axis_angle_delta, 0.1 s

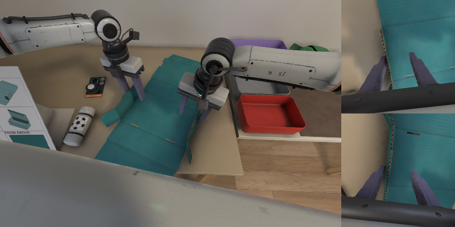R 433 2 74, 3 12 -99, 22 97 12, 62. L 484 229 72, -3 -11 -99, -22 -97 11, 54. Base. Head 12 58. Camera 137 14 543, 52 11 -85, 21 -98 0

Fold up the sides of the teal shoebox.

right position: -0.3 -1.0 -0.1; rotation: -0.95 0.33 0.00 2.9; gripper: 6.8
left position: 0.3 0.9 0.0; rotation: 0.95 -0.33 0.00 2.9; gripper: 6.8
base: 0.0 0.0 0.0
